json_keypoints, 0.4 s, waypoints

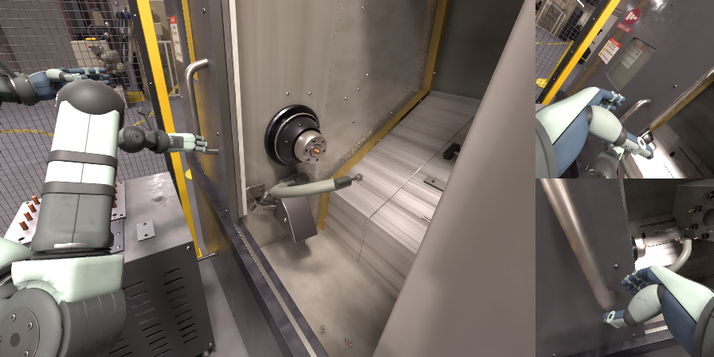R 628 -31 1197, 84 22 -50, 26 -96 2, 54, tips 12 6 105, 17 73 106, 3 73 106, -10 73 102. L 447 75 1421, 45 -89 4, -89 -45 3, 81, tips 13 10 103, 18 -89 104, 3 -89 105, -11 -90 102. Camera -12 -493 1513, 82 27 -51, 31 -95 0
{"right": {"points": [527.1, -57.6, 1257.1, 618.1, 4.4, 1196.6, 637.7, -67.3, 1198.4], "thumb": [12.4, 5.9, 104.8], "index": [17.5, 72.9, 105.9], "middle": [3.3, 72.7, 105.7], "ring": [-10.2, 73.4, 101.9]}, "left": {"points": [392.4, 181.4, 1415.7, 401.9, 51.8, 1422.5, 491.6, 97.2, 1419.7], "thumb": [12.6, 10.3, 103.3], "index": [17.7, -89.0, 104.3], "middle": [3.3, -89.5, 105.3], "ring": [-10.6, -90.1, 102.1]}}

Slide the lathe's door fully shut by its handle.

{"right": {"points": [596.8, -39.6, 1256.9, 685.1, 27.8, 1197.5, 708.4, -44.8, 1198.7], "thumb": [12.5, 4.5, 104.7], "index": [17.4, 73.8, 105.8], "middle": [3.3, 73.7, 105.7], "ring": [-10.2, 74.3, 101.9]}, "left": {"points": [392.9, 181.2, 1415.9, 402.3, 51.6, 1422.6, 492.0, 97.0, 1419.7]}}
